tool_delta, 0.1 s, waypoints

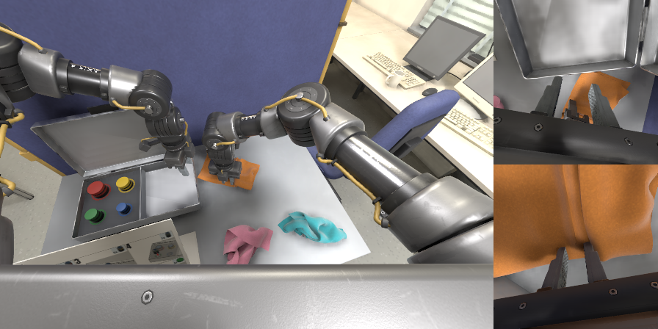R -75 656 360, 1 100 0, 98 -1 -19, 24. L -206 539 351, -1 100 0, 5 0 100, 40. Base. Head 0 56. Camera 670, 0 83 56, 100 0 0

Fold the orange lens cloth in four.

R500500500501499500495 L500500500499499499500 B500500500 E499500
